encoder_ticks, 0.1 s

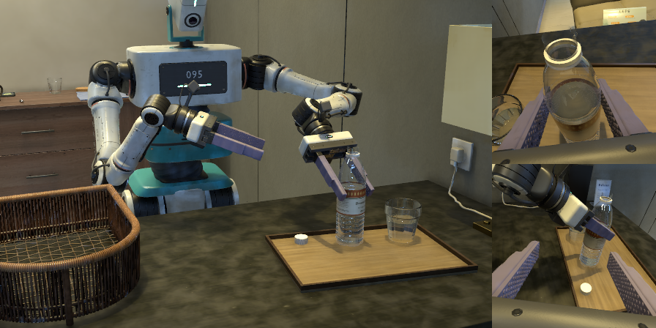R joints 37 7 -16 105 -120 76 -26, 549 39 221, 39 85 -35, 91 -41 0, 96. L joints 75 38 -78 91 -152 65 67, 713 209 142, 83 7 -56, 8 -100 0, 63. Torso joints 331. Camera 1841 -484 565, -90 34 -26, 36 93 0
2470,2124,1861,3239,684,2915,1750,96,2902,2478,1162,3087,322,2784,2808,63,331

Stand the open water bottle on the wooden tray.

2469,2124,1861,3240,684,2915,1751,96,2900,2478,1162,3087,319,2783,2810,54,331
